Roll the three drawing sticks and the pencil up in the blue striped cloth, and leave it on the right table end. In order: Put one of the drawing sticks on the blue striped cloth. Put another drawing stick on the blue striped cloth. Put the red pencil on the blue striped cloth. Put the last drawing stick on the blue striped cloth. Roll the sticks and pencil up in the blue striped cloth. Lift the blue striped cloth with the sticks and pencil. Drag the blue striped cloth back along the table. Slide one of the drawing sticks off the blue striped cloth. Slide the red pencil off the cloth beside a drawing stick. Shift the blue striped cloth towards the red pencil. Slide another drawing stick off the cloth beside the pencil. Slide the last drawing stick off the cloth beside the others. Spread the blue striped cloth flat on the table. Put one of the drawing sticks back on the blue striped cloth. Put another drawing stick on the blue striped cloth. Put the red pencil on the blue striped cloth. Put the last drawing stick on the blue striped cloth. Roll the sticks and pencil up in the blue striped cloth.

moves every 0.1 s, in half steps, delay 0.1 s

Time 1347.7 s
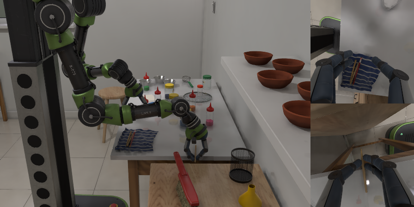C522 R539674546500600499401500516003t500491646i512510647m488511647e436618540 L472656622500600500600500508044t500531645i512470646m488470646e388612674

R497490500
R497488500
R494486499
R496484501
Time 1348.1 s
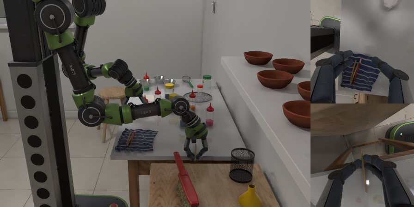C522 R539673546500600499401500516003t500491646i512510647m488511647e436618540 L472656622500600500600500508044t500531645i512470646m488470646e388612674

R493480501
R491478502
R488476505
R485476507
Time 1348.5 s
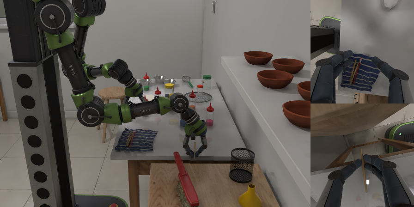C522 R538670546500600499401500516003t500491646i512510647m488511647e435619540 L472656622500600500600500508044t500531645i512470646m488470646e388612674

R478478508
R472480510
R466482512
R461482516
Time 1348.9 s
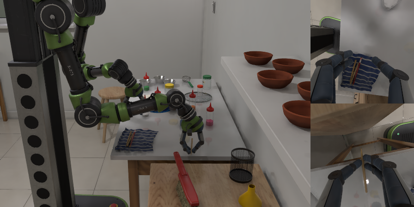C522 R534666548500600499401500516003t500491646i512510647m488511647e432619540 L472656622500600500600500508044t500531645i512470646m488470646e388612674

R456484518498500501500
R451486519
R450490521
R450494521
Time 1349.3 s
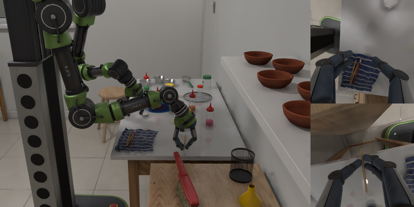C522 R527664551500600498401500516003t500491646i512510647m488511647e426620540 L472656622500600500600500508044t500531645i512470646m488470646e388612674

R451498522500498500500t500506498i500494498m500494498
R451498522
R451498522498498501500
R451496522
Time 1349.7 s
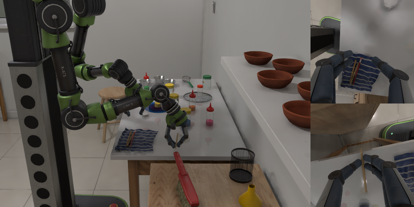C522 R518663555500600498401501516003t500491646i512510647m488511647e419621539 L472656622500600500600500508044t500531645i512470646m488470646e388612674

R451496522
R448496522500498500500
R449496523
R450498521500498500500
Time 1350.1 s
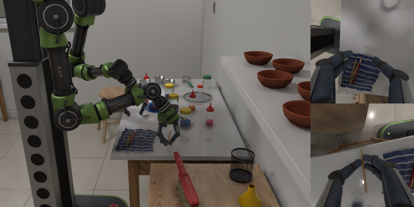C522 R510663559500600498401500515003t500491646i512510647m488511647e412621538 L472656622500600500600500508044t500531645i512470646m488470646e388612674

R452500521
R452500521
R452500524498498501500
R452500524
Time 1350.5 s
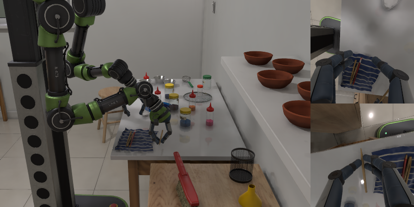C522 R502662562500600497401501514003t500491646i512510647m488511647e406621535 L472656622500600500600500508044t500531645i512470646m488470646e388612674

R451500525
R451500525
R451500525500498500500
R451502525
